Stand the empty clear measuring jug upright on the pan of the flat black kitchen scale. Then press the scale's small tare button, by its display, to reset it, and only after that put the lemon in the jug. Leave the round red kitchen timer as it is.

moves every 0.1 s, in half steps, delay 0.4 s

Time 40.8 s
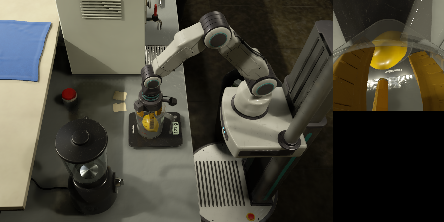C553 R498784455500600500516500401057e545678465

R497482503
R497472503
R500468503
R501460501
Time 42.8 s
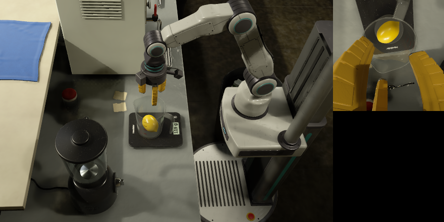C553 R500746456500600500516500401059e562667468

R513468504500500500514
R513476504
R508482503
R503490503
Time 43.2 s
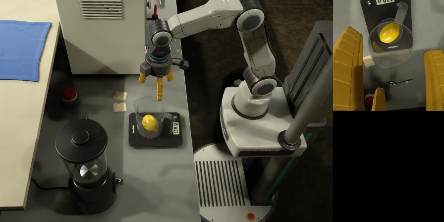C553 R503737456500600500516500401087e567664469

hold
hold
hold
hold
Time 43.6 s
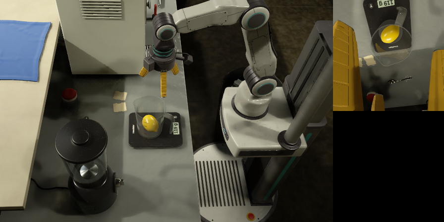C553 R506731457499600500516500401101e571663470

hold
R499502501
hold
hold
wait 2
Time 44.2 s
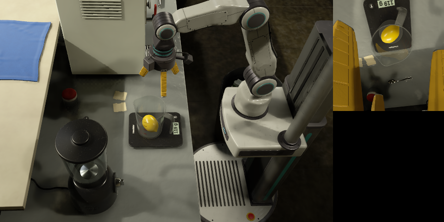C553 R506731457500600500516500401101e571662470

hold
hold
hold
hold
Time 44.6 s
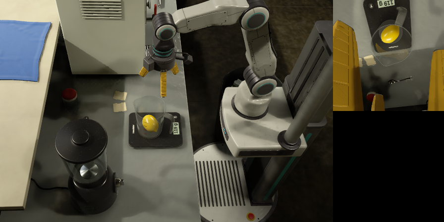C553 R506731457500600500516500401101e571663470

hold
hold
hold
hold
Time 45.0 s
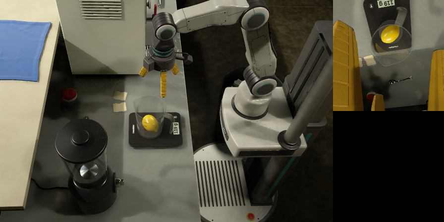C553 R506731457500600500516500401101e571663470

done
